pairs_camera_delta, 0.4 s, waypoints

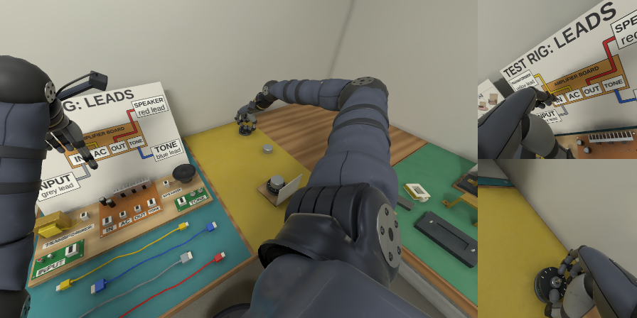R 31 -140 827, 0 74 68, -78 -43 46, 16, tips 17 24 107, 17 68 108, 7 44 65, -10 42 58, -22 41 52. L -380 -12 439, 0 73 68, 78 42 -45, 96, tips 15 12 123, 21 -106 124, 4 -106 125, -13 -107 122, -28 -104 102. Camera 480, 0 -73 -68

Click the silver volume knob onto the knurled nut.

R: position x=+0 y=-3 z=-3 rotation rx=+0.0 ry=+0.0 rz=+0.0 grip=+1 thumb thumb_x=-1 thumb_y=+0 thumb_z=+0 index index_x=+0 index_y=+3 index_z=+0 middle middle_x=+0 middle_y=+0 middle_z=+9 ring ring_x=+0 ring_y=-2 ring_z=+8 little little_x=+1 little_y=-2 little_z=+6 | L: position x=+0 y=+0 z=+0
